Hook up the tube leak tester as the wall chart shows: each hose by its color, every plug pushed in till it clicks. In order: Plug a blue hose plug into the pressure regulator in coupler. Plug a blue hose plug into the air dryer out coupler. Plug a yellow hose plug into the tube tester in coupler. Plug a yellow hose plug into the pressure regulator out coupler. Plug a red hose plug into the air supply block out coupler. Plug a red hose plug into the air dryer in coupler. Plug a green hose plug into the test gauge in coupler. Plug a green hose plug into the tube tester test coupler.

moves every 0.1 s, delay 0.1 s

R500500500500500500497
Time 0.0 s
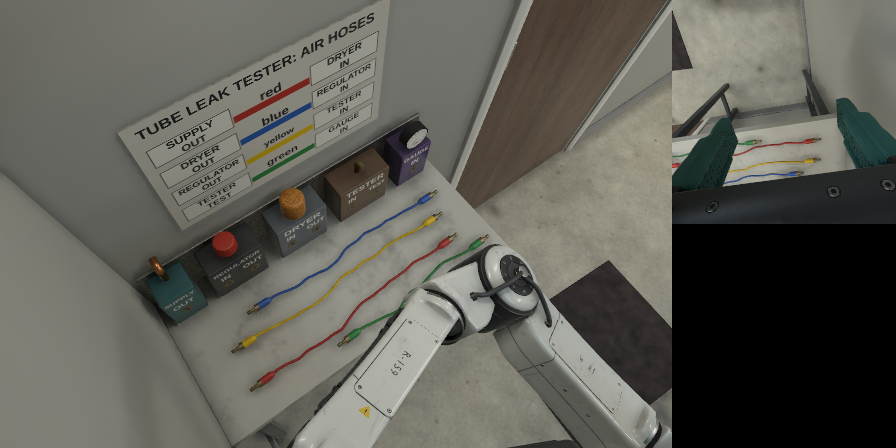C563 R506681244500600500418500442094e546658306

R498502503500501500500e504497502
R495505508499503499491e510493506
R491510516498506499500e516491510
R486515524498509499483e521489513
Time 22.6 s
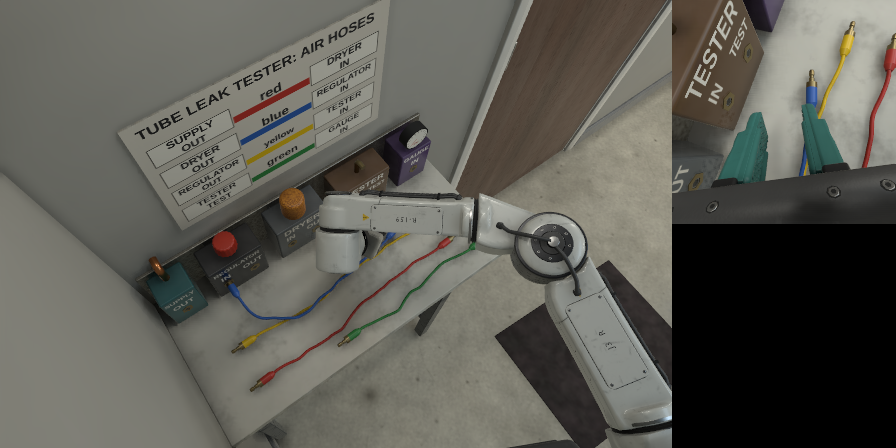C563 R516742372532576556587500450034e575673328

R524521515500510500500
R513519508
R506513503500502500500
R501506500
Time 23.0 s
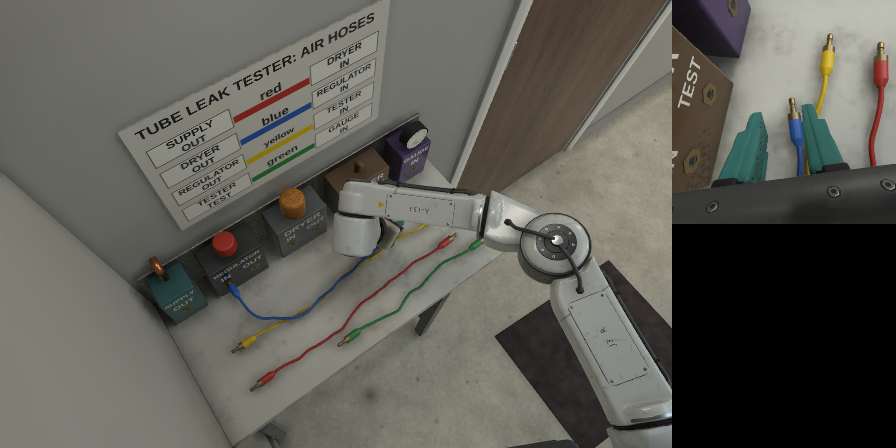C563 R527750379540576551579500438034e579679329

R500502500
R500500500
hold
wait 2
R500504499
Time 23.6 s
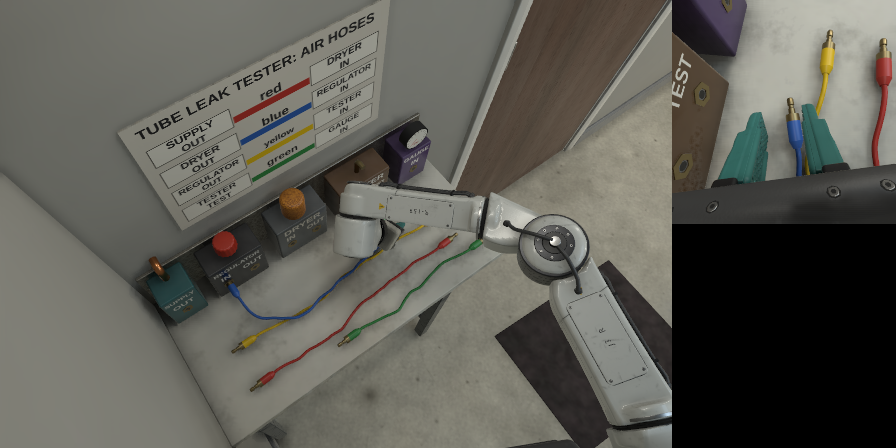C563 R527752379540576550578500438034e579680329

R499508499500501500500
R500511499
R500512500
R501511500
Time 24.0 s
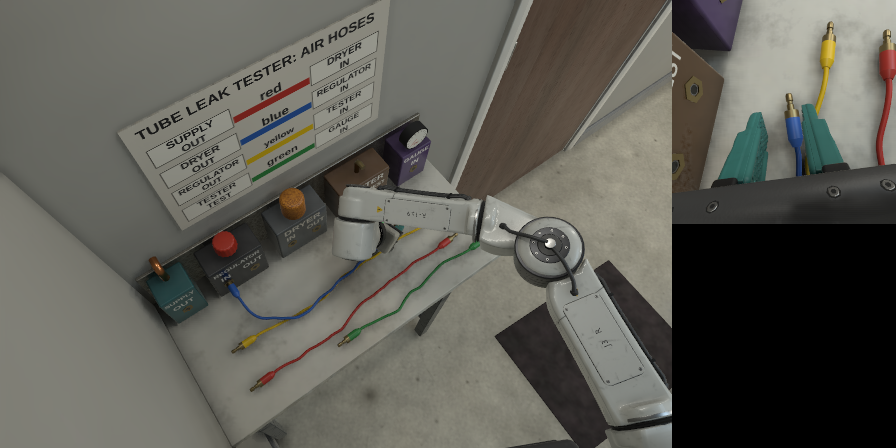C563 R527755379541576550578500437034e578681329

R500509499500500500494
R500505499
R500503500
hold
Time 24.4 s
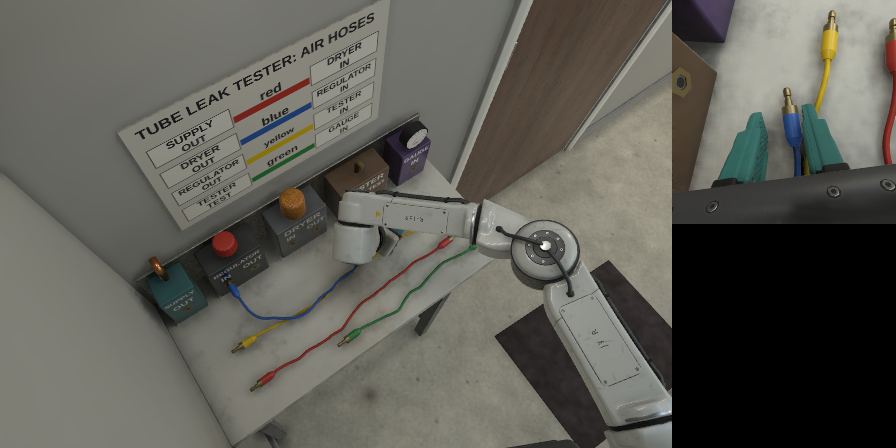C563 R527759378541576550578500437034e578684329

R500500500
R500499500500500500494
hold
R500499501
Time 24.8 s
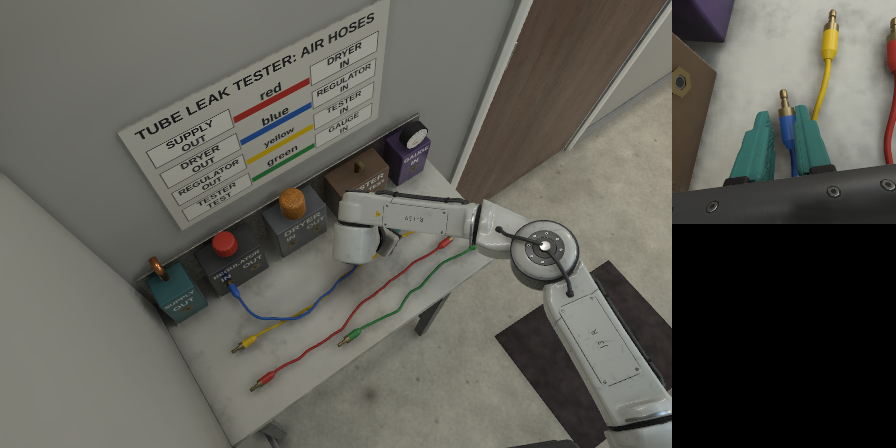C563 R527759379541576550578500437022e578684329

R499500501
hold
R499501500
hold
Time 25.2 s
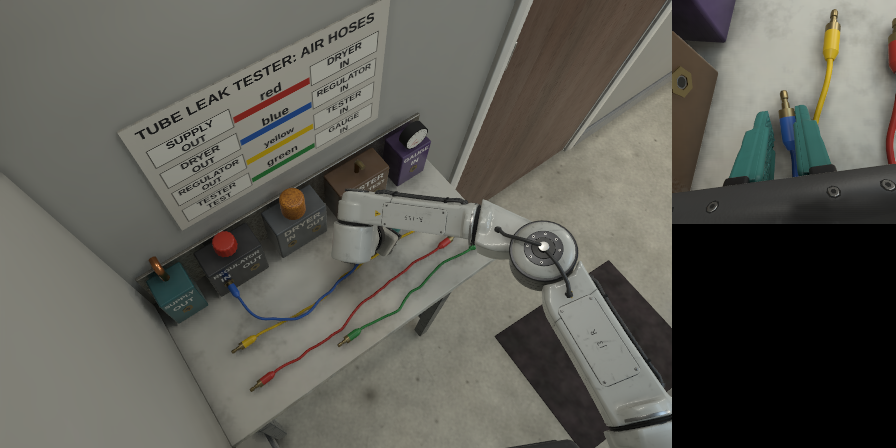C563 R527759379541576550578500437022e577684329

R500502500
R500503500
R500503500
R500502500
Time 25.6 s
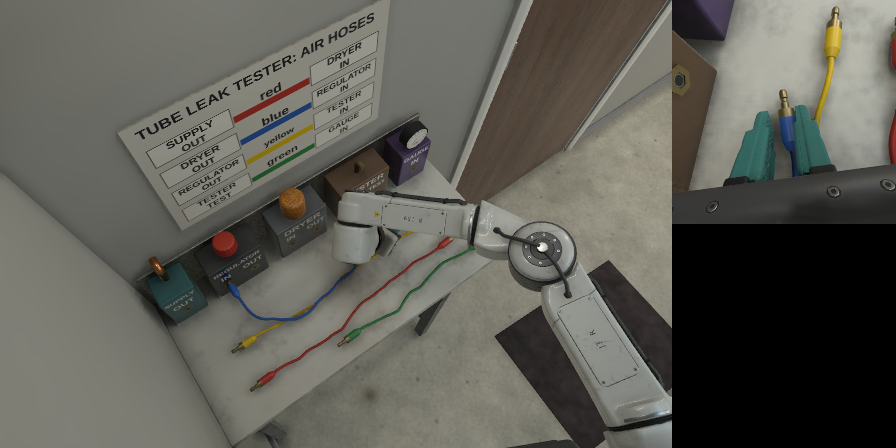C563 R526760379541576550578500437022e577685329

R501501500
hold
hold
hold
